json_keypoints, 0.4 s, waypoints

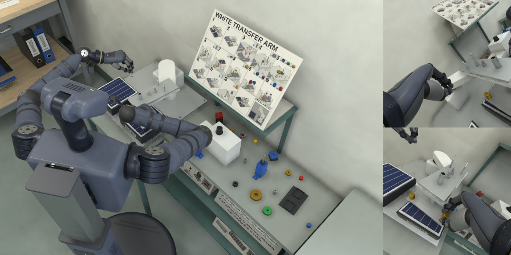R 451 -26 886, 15 23 -96, 88 -48 3, 10, tips 15 34 124, 23 57 125, 6 60 125, -10 43 55, -22 42 51. L 652 84 987, 20 -48 -86, -32 79 -52, 0, tips 15 -41 124, 23 -50 125, 7 -50 125, -10 -41 61, -22 -40 55. Base. Camera -496 -497 2101, 61 15 -78, 22 -98 -2
{"right": {"points": [432.9, -53.4, 1001.4, 438.4, -19.0, 885.6, 464.5, -33.1, 886.5], "thumb": [15.5, 33.6, 124.2], "index": [23.5, 57.1, 124.9], "middle": [6.4, 59.5, 125.2], "ring": [-10.2, 43.2, 55.5], "little": [-21.8, 41.6, 50.6]}, "left": {"points": [628.3, 140.9, 1089.7, 648.6, 91.5, 981.7, 655.0, 75.6, 992.0], "thumb": [14.9, -41.0, 124.1], "index": [23.3, -50.1, 125.0], "middle": [6.7, -50.0, 125.1], "ring": [-9.7, -40.7, 60.9], "little": [-21.5, -40.3, 55.3]}, "base": [0.0, 0.0, 0.000]}

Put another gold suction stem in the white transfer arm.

{"right": {"points": [433.1, -56.8, 997.8, 442.8, -24.6, 882.2, 460.4, -34.1, 882.8], "thumb": [15.5, 45.4, 120.4], "index": [22.3, 51.8, 123.0], "middle": [6.3, 52.5, 122.1], "ring": [-10.3, 43.5, 55.2], "little": [-21.3, 41.2, 51.3]}, "left": {"points": [628.1, 140.6, 1089.9, 648.4, 91.3, 982.0, 654.8, 75.4, 992.3], "thumb": [15.2, -44.7, 123.0], "index": [22.7, -48.0, 124.2], "middle": [6.5, -48.3, 124.3], "ring": [-9.8, -40.4, 61.5], "little": [-21.3, -40.3, 55.2]}}
